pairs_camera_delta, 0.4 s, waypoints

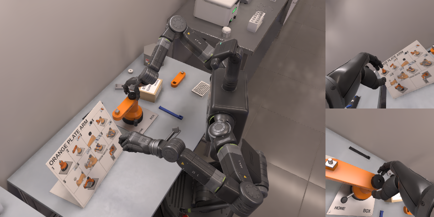R -165 -73 1756, -6 68 73, -75 -52 42, 60, tips 15 10 124, 24 84 125, 6 85 125, -10 41 63, -22 39 57. L -138 151 1292, -54 41 73, 74 64 19, 30, tips 15 -24 124, 24 -69 126, 6 -69 125, -10 -40 66, -22 -40 59. Base. Camera 1423, 7 -68 -73

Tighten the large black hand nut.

R: position x=+1 y=+0 z=+0 rotation rx=+2.6 ry=-34.4 rz=-36.5 grip=-1 thumb thumb_x=+0 thumb_y=+0 thumb_z=+0 index index_x=+0 index_y=+1 index_z=+0 middle middle_x=+0 middle_y=+0 middle_z=+0 ring ring_x=+0 ring_y=+0 ring_z=+2 little little_x=+0 little_y=+0 little_z=+1 | L: position x=+0 y=+0 z=+0 rotation rx=+0.0 ry=-0.1 rz=+0.0 thumb thumb_x=+0 thumb_y=+0 thumb_z=+1 index index_x=+1 index_y=+0 index_z=+0 middle middle_x=+0 middle_y=+0 middle_z=+0 ring ring_x=+0 ring_y=+0 ring_z=+0 little little_x=+0 little_y=+0 little_z=+0 | base forward=+0 left=+0 turn_left=+0.0
